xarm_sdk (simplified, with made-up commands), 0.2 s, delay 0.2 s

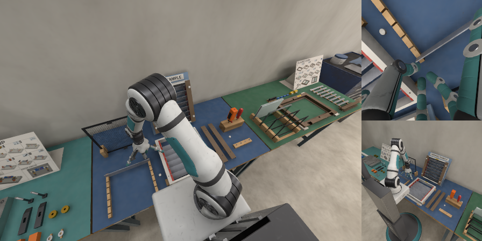R 469 214 106, -8 -1 -100, 100 -1 -8, 19, tips 0 -17 147, 113 -36 129, 10 14 147, -11 15 147, -112 -37 129. Base. Camera 13 157 922, 59 -26 -76, -40 -92 0
arm.set_servo_cartesian([469.5, 213.6, 105.7, -175.2, 0.5, 89.2])
arm.set_gripper_position(103)
arm.move_thumb(0.0, -17.3, 147.1)
arm.move_index(112.6, -36.4, 129.5)
arm.move_middle(10.4, 13.9, 146.7)
arm.move_ring(-10.7, 14.6, 146.8)
arm.move_little(-112.5, -36.7, 129.4)
base.move(0.0, 0.0, 0.0)

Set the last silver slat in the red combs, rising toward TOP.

arm.set_servo_cartesian([463.7, 296.5, 95.0, -182.5, 0.1, 89.1])
arm.set_gripper_position(102)
arm.move_thumb(0.0, -17.2, 147.1)
arm.move_index(112.5, -36.3, 129.6)
arm.move_middle(10.4, 13.7, 146.8)
arm.move_ring(-10.7, 14.9, 146.6)
arm.move_little(-112.3, -36.3, 129.6)
